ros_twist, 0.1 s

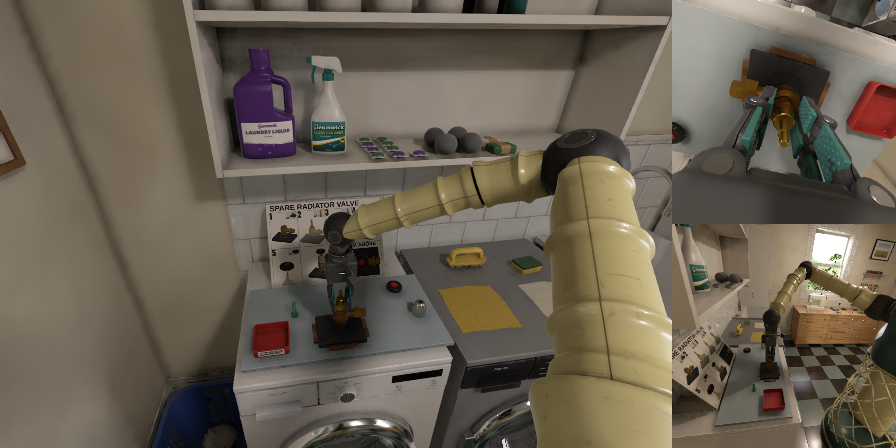R 701 -414 137, 0 0 -100, 41 91 0, 30. Camera 127 -49 760, 75 -46 -49, -52 -85 0

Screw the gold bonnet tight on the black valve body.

twist: {linear: {x: -0.004, y: 0.000, z: 0.001}, angular: {x: 0.00, y: 0.00, z: -1.96}}
gripper: {position: 0.000}
